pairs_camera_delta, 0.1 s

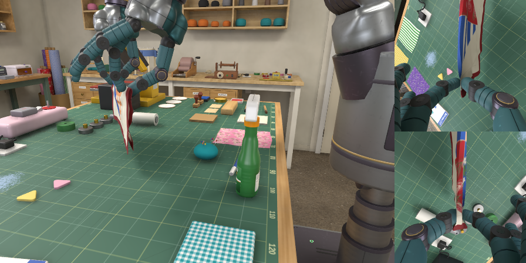R -294 -192 950, -13 96 26, -92 -2 -39, 0, tips 0 -16 232, 37 125 232, 0 11 235, -37 124 232. L -179 -123 689, -48 84 25, 82 32 48, 0, tips 0 16 233, 37 -124 233, 0 -11 235, -37 -124 233. Camera 336, 0 -95 -31

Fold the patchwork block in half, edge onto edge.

R: position x=+16 y=-3 z=+9 rotation rx=-0.1 ry=+6.9 rz=+3.0 grip=+1 thumb thumb_x=+0 thumb_y=+25 thumb_z=-11 index index_x=+0 index_y=+0 index_z=+0 middle middle_x=+0 middle_y=-35 middle_z=-19 ring ring_x=+0 ring_y=+0 ring_z=+0 | L: position x=-22 y=+2 z=-4 rotation rx=-5.0 ry=+4.6 rz=+6.6 thumb thumb_x=+0 thumb_y=-26 thumb_z=-12 middle middle_x=+0 middle_y=+37 middle_z=-20 ring ring_x=+0 ring_y=+0 ring_z=+0
